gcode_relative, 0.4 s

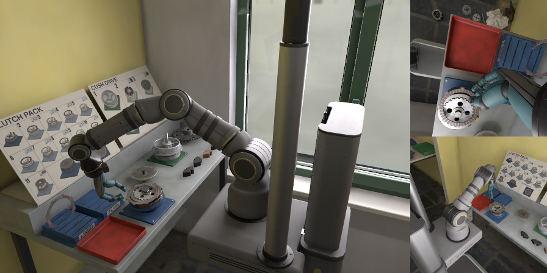R 474 83 117, -46 -70 -55, 34 43 -83, 11, tips 13 28 105, 20 51 105, 5 52 105. Base. Camera -182 780 744, 40 -81 -42, -90 -43 -2

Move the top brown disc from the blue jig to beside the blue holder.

G91 G1 X-0.9 Y0.5 Z-26.6 A-3.1 B2.8 C9.2 S11.5
